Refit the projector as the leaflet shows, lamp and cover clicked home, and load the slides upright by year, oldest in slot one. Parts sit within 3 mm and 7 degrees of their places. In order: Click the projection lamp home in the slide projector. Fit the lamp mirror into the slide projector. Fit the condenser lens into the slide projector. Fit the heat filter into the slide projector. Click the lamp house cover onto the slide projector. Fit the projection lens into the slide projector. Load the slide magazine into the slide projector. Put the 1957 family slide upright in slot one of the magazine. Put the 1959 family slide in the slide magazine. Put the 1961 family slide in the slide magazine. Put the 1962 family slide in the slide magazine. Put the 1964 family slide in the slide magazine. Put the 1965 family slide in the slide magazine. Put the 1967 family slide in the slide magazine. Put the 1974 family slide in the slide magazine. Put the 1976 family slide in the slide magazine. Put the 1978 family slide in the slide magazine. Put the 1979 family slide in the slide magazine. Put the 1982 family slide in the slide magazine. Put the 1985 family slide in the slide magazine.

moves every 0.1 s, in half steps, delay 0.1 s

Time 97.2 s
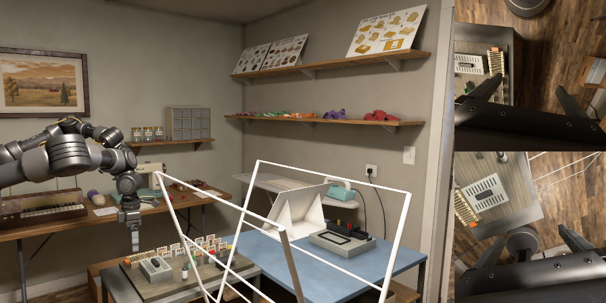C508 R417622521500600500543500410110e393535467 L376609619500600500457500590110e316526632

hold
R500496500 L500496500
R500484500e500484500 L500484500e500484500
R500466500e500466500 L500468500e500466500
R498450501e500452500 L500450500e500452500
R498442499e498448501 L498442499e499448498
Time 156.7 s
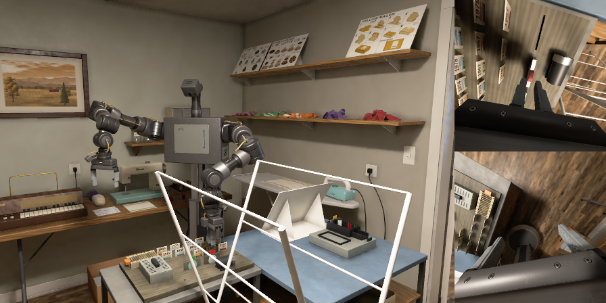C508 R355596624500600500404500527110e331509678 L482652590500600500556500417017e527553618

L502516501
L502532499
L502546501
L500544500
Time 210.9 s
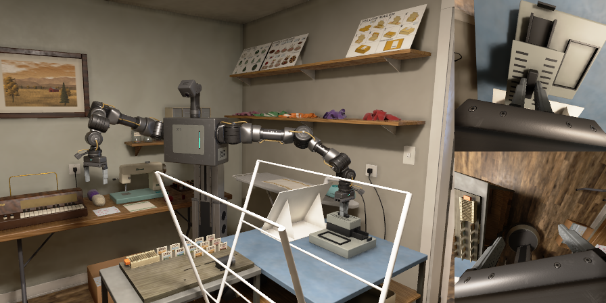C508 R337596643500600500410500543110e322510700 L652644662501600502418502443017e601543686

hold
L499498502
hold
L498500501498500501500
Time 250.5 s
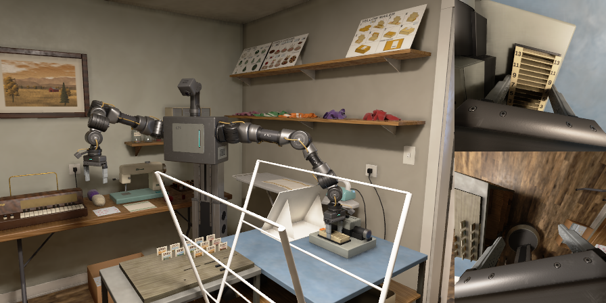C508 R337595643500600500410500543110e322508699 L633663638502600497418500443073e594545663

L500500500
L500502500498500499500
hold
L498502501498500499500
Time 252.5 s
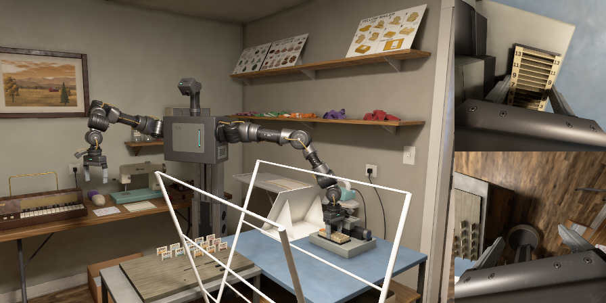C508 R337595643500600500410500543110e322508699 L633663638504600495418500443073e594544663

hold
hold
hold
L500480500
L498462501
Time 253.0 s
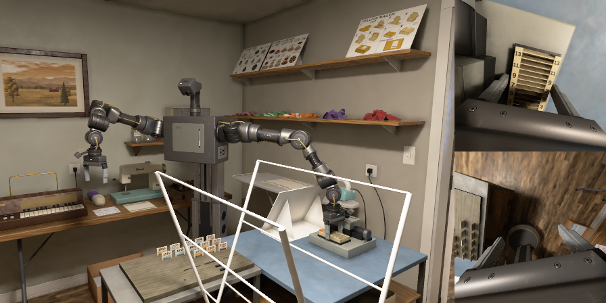C508 R337595643500600500410500543110e322508699 L633663638504600496418500443086e594543664

L499456502498500501500e517464537
Re500498500 L499462502e508470521
L501478502
L499492498
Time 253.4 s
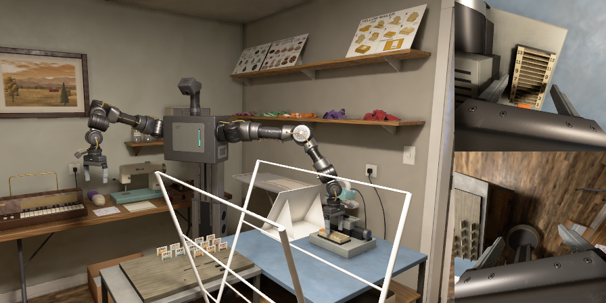C508 R337595643500600500410500543110e322508699 L633656638504600494418500443086e596538669

hold
hold
hold
hold
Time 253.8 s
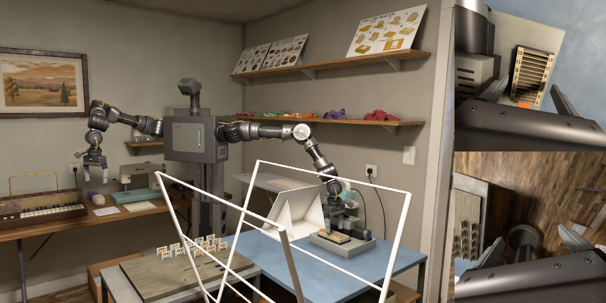C508 R337595642500600500410500543110e322508699 L633655637503600495418500443086e597537669

hold
L498500501
hold
hold
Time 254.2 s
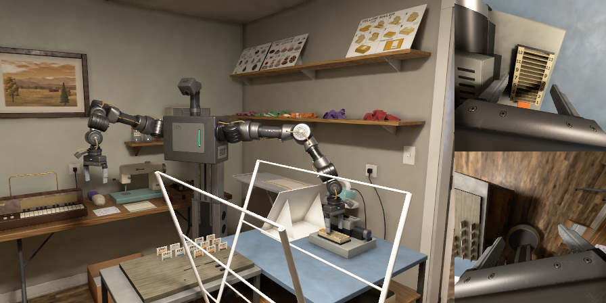C508 R337595643500600500410500543110e322508699 L633655638503600495418500443086e597537669

hold
L489488491500500500470e503498516
L476476476
L454478449
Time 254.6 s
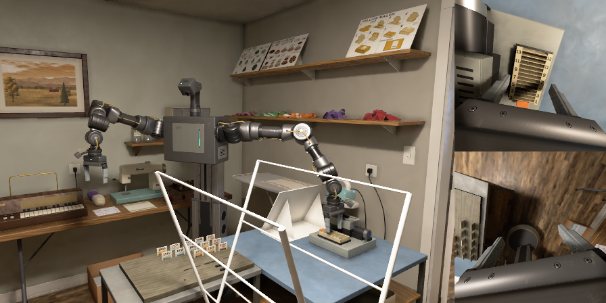C508 R337595643500600500410500543110e322508699 L631654636503600495418500443073e597537670

L438490429
L423502414502502501500
L420502411
L414500419
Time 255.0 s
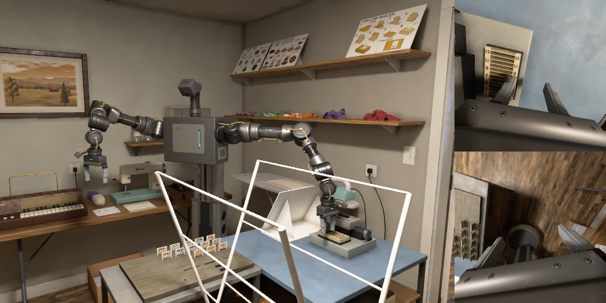C508 R337595643500600500410500543110e322509700 L617652620503600496417500444056e595539665

L407500429
L399500448502500501500
L391500461
L388498479
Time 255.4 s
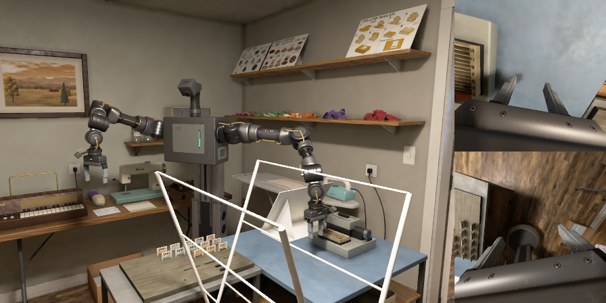C508 R337595643500600500410500543110e322509700 L597652609503600497417500444056e592542659

L383500490
L383500505
L381500512501500502500
L384500517
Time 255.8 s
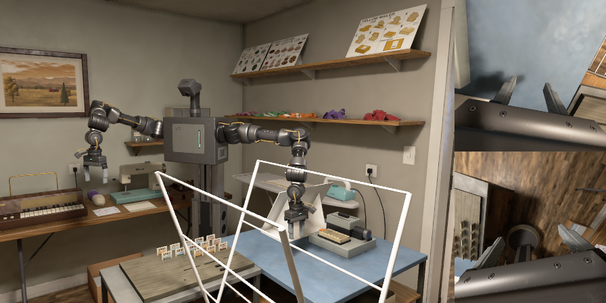C508 R337595643500600500410500543110e322509700 L574652609503600497417500444056e590544656

L384500515502500501500
L384500515
L383500513
L384500515501502502500e463524450
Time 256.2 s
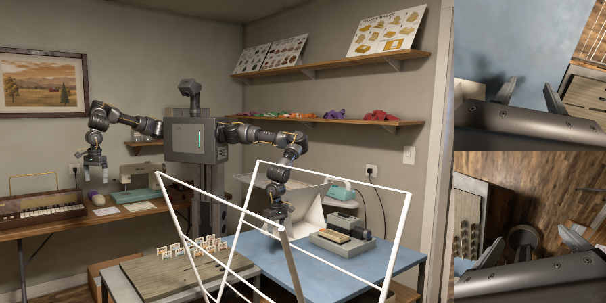C508 R337595643500600500410500543110e322509700 L553652612502600497417500444056e587546651

L382500516e457520444
L386500517502500501500e450526442
L384500517e438532437
L384502515502500501500e431528435
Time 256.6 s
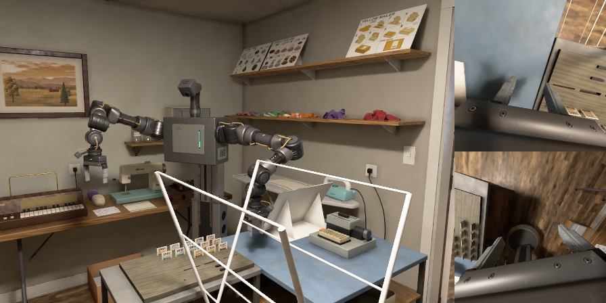C508 R337595643500600500410500543110e322509700 L527652616502600498417500444056e575553637

L383500513e423528435
L382500516
L382500518502500501500
L384500515e401518439
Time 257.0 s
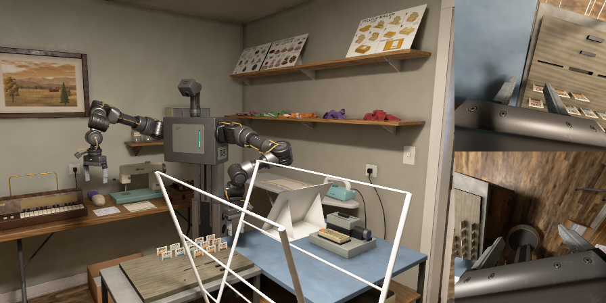C508 R337595643500600500410500543110e322509700 L504652619501600499417500444056e559559625

L382500516e388502437
L388500516e383488440
L396502514e391496455
L417516509e411514474
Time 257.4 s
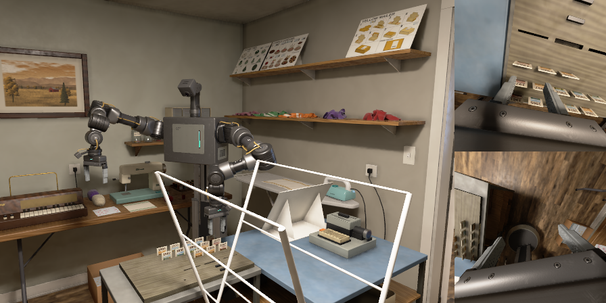C508 R337595642500600500410500543110e322509700 L484652622500600499417500444056e541559616

L440532509502502501500e436528489
L468540505
L486536502
L496524501
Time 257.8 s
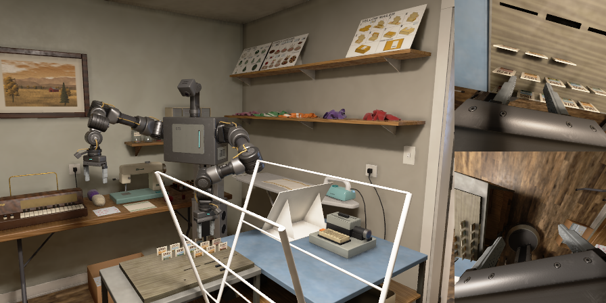C508 R336595643500600500410500543110e322509700 L473658624500600501417501445056e527563613

hold
hold
L500498500
hold
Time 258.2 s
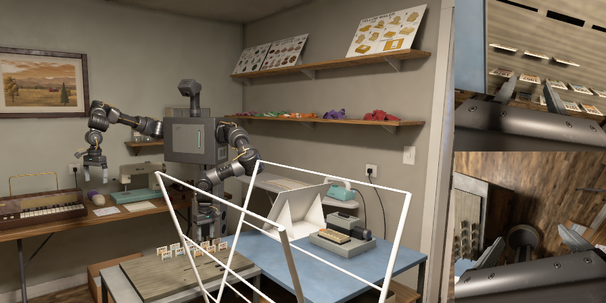C508 R337595643500600500410500543110e322509700 L473660624500600500417500445056e527565613

hold
hold
L500520500498498501500
L499538498
L500546500
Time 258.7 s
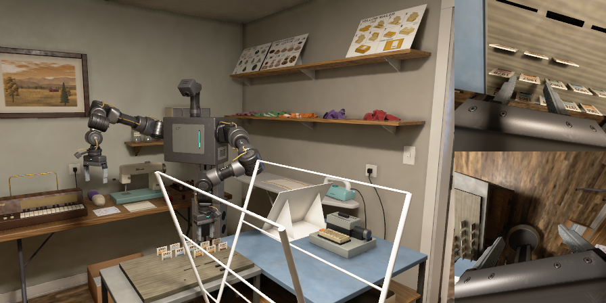C508 R337595643500600500410500543110e322509700 L473661623500600500417500444056e527565613

L500538500
L500522500
hold
L500500500
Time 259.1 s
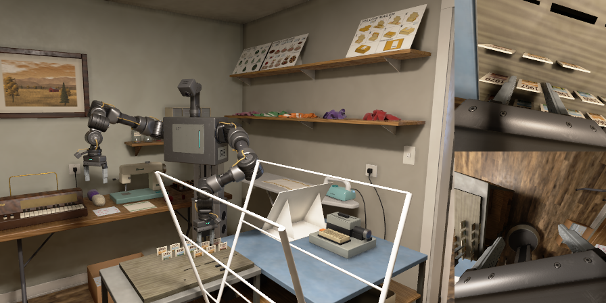C508 R337595642500600500410500543110e322509700 L473669623500600500417500444056e526570615

hold
hold
L500500500500500500490
hold
hold
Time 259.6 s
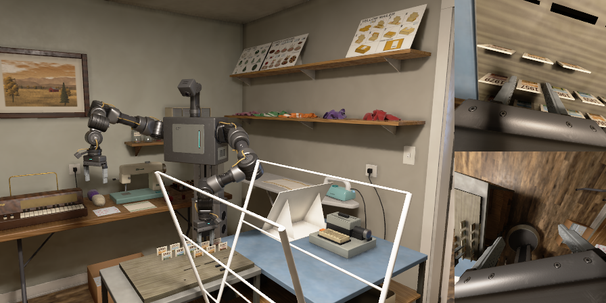C508 R337595643500600500410500543110e322509700 L473669623500600500417500444049e526570615

hold
hold
L500500500500500500496
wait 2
L500476500
L500448500
L500416500
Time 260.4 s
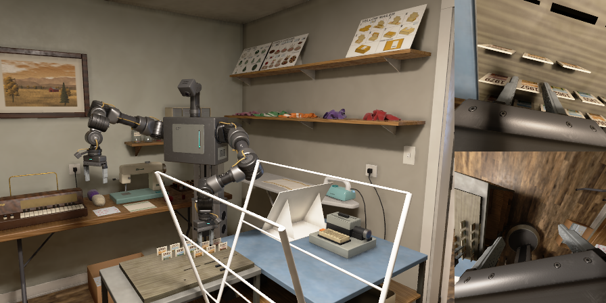C508 R337595643500600500410500543110e322509700 L473668623500600500417500444049e526570615

L502402501e503424480
L516392497e511400480
L536402496e530396489
L571432492500502500500e565422510
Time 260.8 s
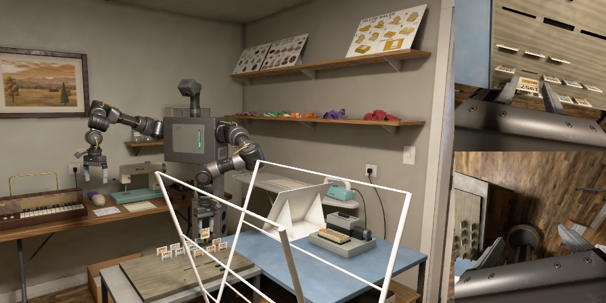C508 R337595643500600500410500543110e322509700 L475647623499600499417499444049e530551611

L599466488
L617490487501504502500
L619498486
L618500484
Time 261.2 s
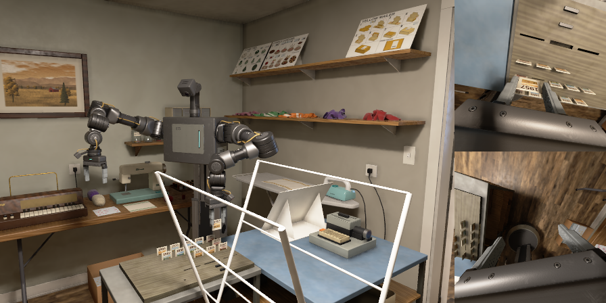C508 R336595643500600500410500543110e322509700 L491640621499600499416499445049e546545616

L614500483498502501500
L614500485498504501500
L614498485
L616500485498502501500
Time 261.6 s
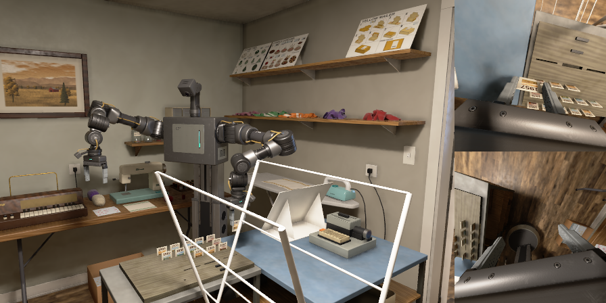C508 R336595643500600500410500543110e322509700 L517640617498600499415497448049e573544634

L618500484498502501500
L618500484498502501500
L616498485498502501500
L614500485499504502500
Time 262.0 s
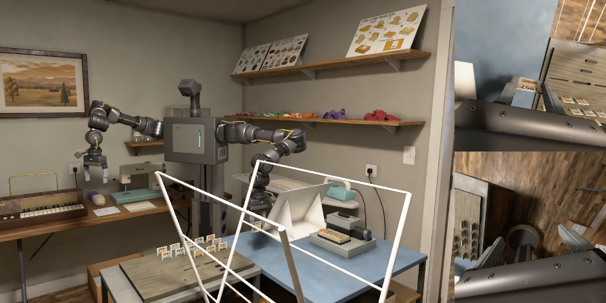C508 R337595643500600500410500543110e322509700 L540640614497600498414496449049e586543650

L616500485
L616500489
L615500496498502501500
L615500508498504501500
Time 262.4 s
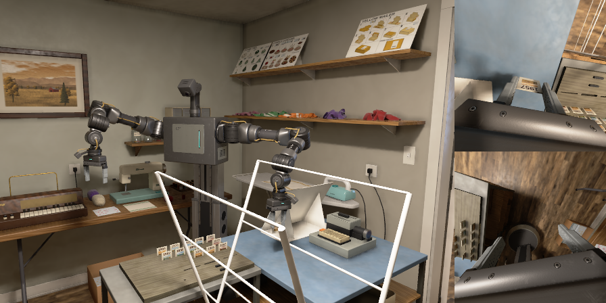C508 R337595643500600500410500543110e322509700 L564640611495600498413495450049e593541661

L611498522e522500554
L605498538498502501500e524502562
L594500545498502501500
L582500545
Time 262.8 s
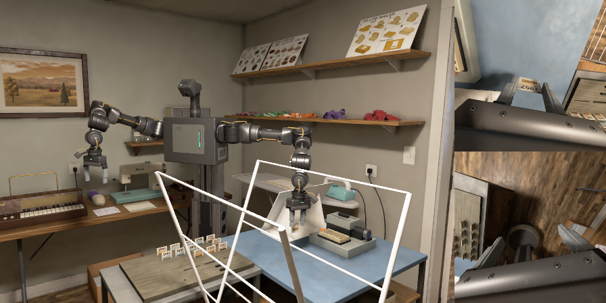C508 R337595643500600500410500543110e322509700 L583640614494600497412494452049e596541669

L568500541500502500500
L551498531
L536500523
L518500511
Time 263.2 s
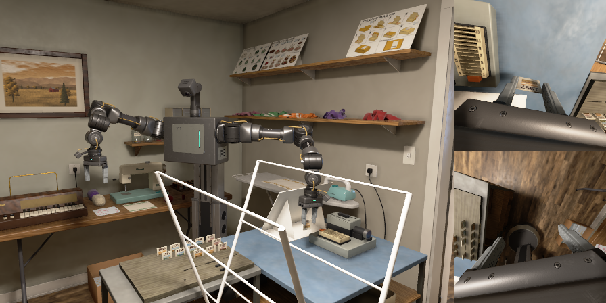C508 R337595643500600500410500543110e322509700 L598640623494600496412493453049e600540679

hold
hold
hold
B500500505
B500500519
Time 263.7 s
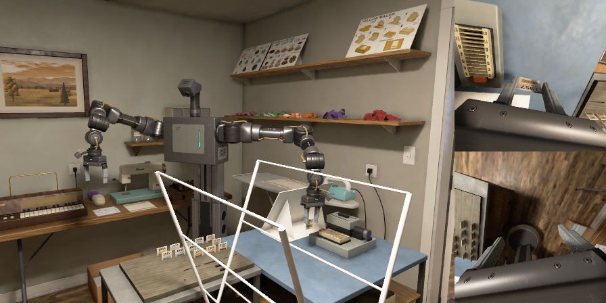C508 R337595643500600500410500543110e322509699 L600640624494600496412493453049e600540679

R502500499 L503500503 B500500537
B500500548
R506498498 B500500545
B500500532
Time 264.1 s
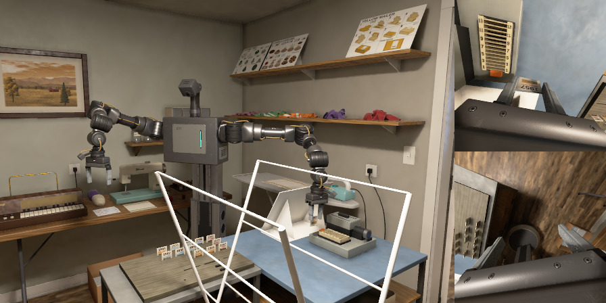C508 R346595633500600500406500535110e326509688 L609640637494600496416493446049e605540692

hold
R490502503 L493496498
hold
L496498499
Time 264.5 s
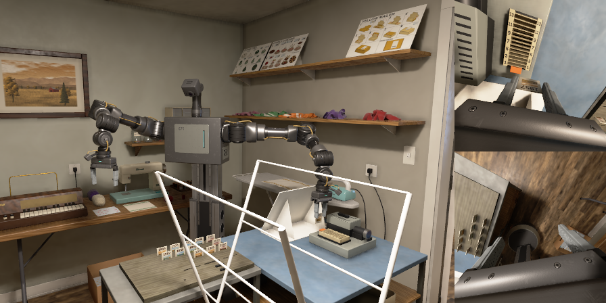C508 R353595626500600500404500529110e330509681 L616640646494600495419493441049e608540700

hold
hold
hold
hold
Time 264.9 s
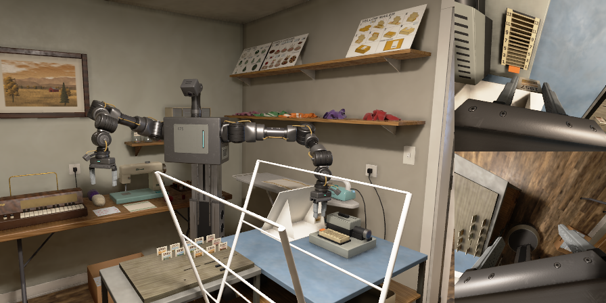C508 R353595627500600500405500530110e330509681 L616641645494600496419493441049e608540700

hold
L516498504
L536500508500502500500
L551508512
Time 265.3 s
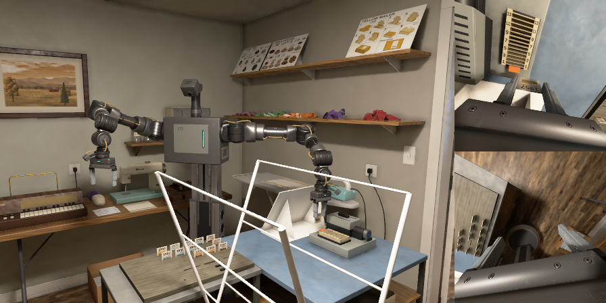C508 R352595627500600500405500530110e330509681 L616640645495600496419493441049e608540700

L552516514500504500500
L536528510
L516536504
L502536501
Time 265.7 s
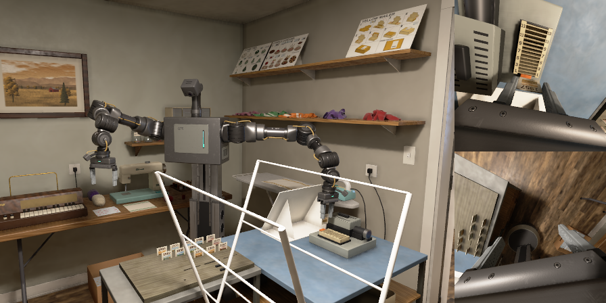C508 R353595627500600500404500530110e330509681 L626643647494600496418492443049e607540697

L499530502
L499516502
hold
hold
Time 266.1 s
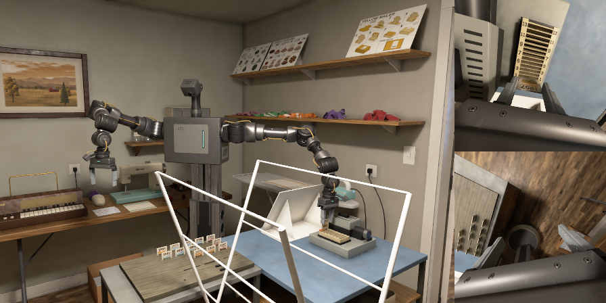C508 R352595627500600500405500530110e330509681 L626649648494600496418493443049e607541694

hold
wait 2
L500500500
L499502498
hold
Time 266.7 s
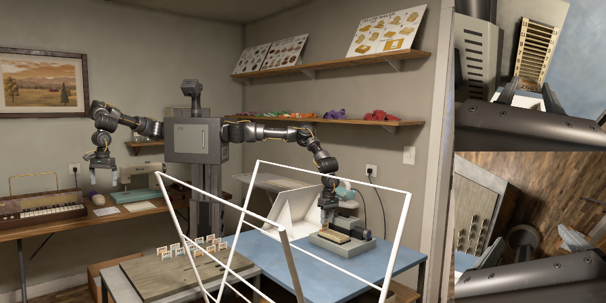C508 R352595627500600500405500530110e330509681 L626649648494600496418493443049e607541694

hold
hold
L500502500
L502506501498500501500
L502508501
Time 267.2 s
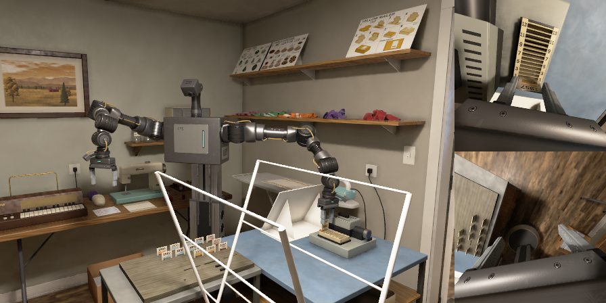C508 R352595627500600500405500530110e330509681 L626650647494600496418493443049e607541694

L505508503
L502506501
L502506501
L501506502501500498500
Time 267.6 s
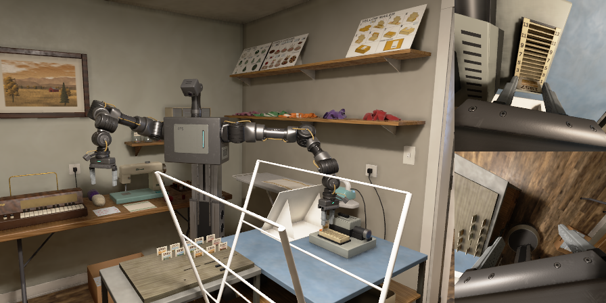C508 R352595627500600500405500530110e330509681 L626651648494600495418492443049e607542693

L500506500
L498504499503500497500
L498504499503500497500
L498504499503500497500
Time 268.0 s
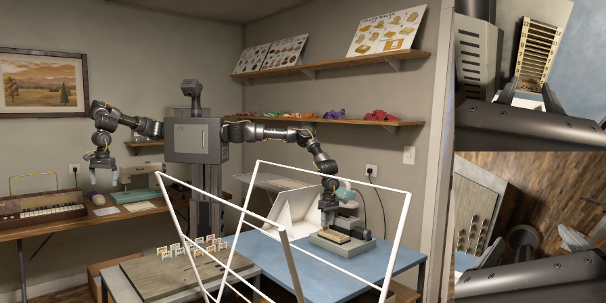C508 R352595627500600500405500530110e330509681 L626652648495600496418494443049e606542692

L498504501501500498500
L500504500501500496500
L500504500503500495500
L499504498
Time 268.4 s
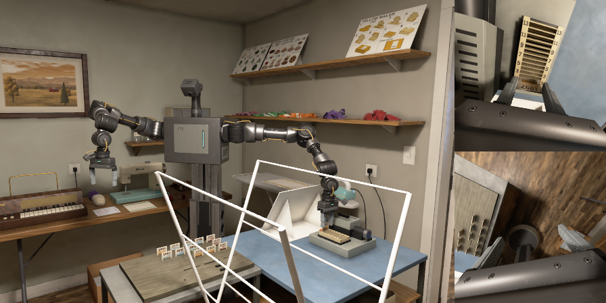C508 R352595627500600500405500530110e330509681 L626654648498600498418497443049e606542690

L498504499501500498500
L498506501501500498500
L500510500
L500512500
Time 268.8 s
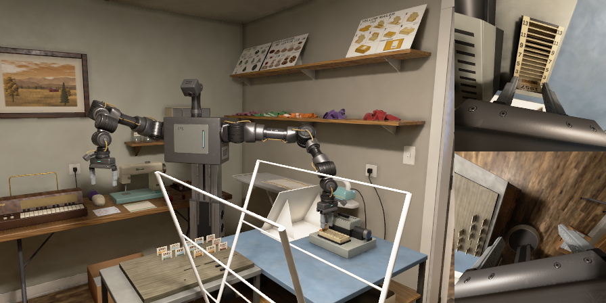C508 R352595627500600500405500530110e330509681 L626655647500600499418499443049e606542689

L500512500
L500508500
hold
hold
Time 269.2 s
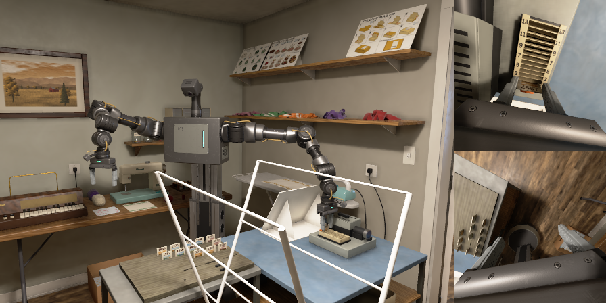C508 R352595627500600500404500530110e330509681 L626657647500600499418500443049e605543687

L501502502500500500510
L501502502500500500507
hold
hold
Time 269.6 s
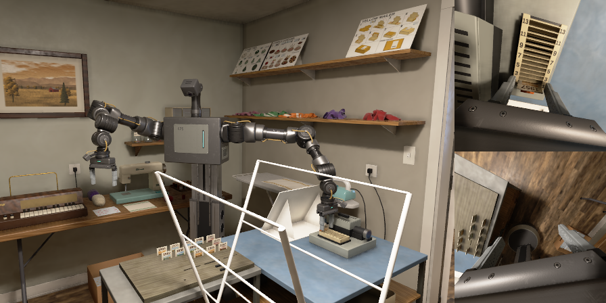C508 R352595627500600500405500530110e330509681 L626657648500600499418499443056e605543688

hold
hold
hold
L500474500
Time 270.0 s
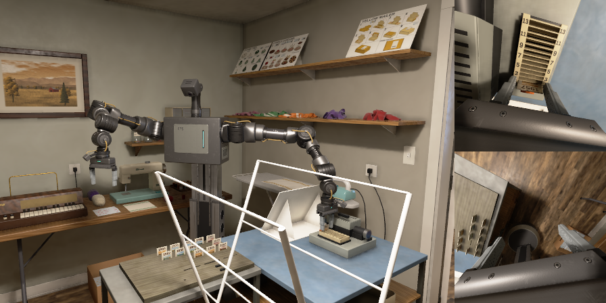C508 R352595627500600500405500530110e330509681 L626657648500600499418499443056e605543687

L496452493
L476450467
L450466437
L433484411
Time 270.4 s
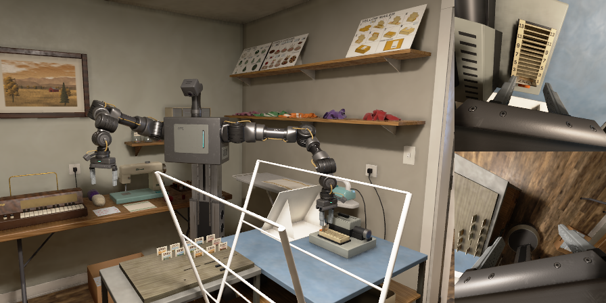C508 R353595627500600500404500530110e330509681 L623649644500600499418499443056e606541691

L426496403
L421500400
L419500409
L409498418
